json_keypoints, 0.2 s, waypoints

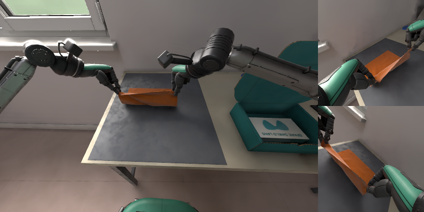R 527 -34 110, -1 11 -99, 96 27 2, 0, tips 13 38 125, 17 50 125, 6 45 63, -10 43 56, -22 41 51. L 523 194 112, -12 -40 -91, -96 29 0, 0, tips 13 -43 125, 17 -52 126, 7 -45 63, -10 -43 56, -22 -41 51. Base. Head 3 34. Camera 190 5 395, 67 5 -74, 6 -100 -1
{"right": {"points": [528.4, -46.9, 229.8, 517.8, -37.0, 110.3, 537.0, -31.6, 110.7], "thumb": [12.9, 38.3, 125.5], "index": [17.0, 50.3, 125.3], "middle": [6.3, 44.7, 62.8], "ring": [-10.0, 42.8, 55.7], "little": [-21.7, 41.5, 50.6]}, "left": {"points": [537.1, 241.3, 221.7, 513.4, 196.5, 112.5, 532.5, 190.7, 112.5], "thumb": [13.4, -43.3, 125.1], "index": [16.5, -51.9, 125.7], "middle": [6.5, -44.8, 63.0], "ring": [-10.1, -42.6, 56.1], "little": [-21.6, -41.4, 51.1]}, "base": [0.0, 0.0, 0.000], "head": [0.058, 0.594]}

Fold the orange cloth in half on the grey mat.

{"right": {"points": [552.0, -45.8, 227.5, 538.7, -37.6, 108.1, 558.1, -33.1, 108.0], "thumb": [17.7, 69.3, 111.9], "index": [21.6, 23.5, 111.5], "middle": [6.3, 44.4, 62.9], "ring": [-10.1, 42.7, 55.7], "little": [-21.3, 41.5, 50.7]}, "left": {"points": [562.0, 237.9, 220.6, 535.3, 194.6, 111.5, 554.6, 189.7, 110.5], "thumb": [18.6, -71.4, 112.9], "index": [22.5, -23.1, 111.3], "middle": [6.5, -44.9, 63.0], "ring": [-10.3, -42.8, 55.9], "little": [-20.9, -40.6, 51.7]}, "head": [0.060, 0.593]}
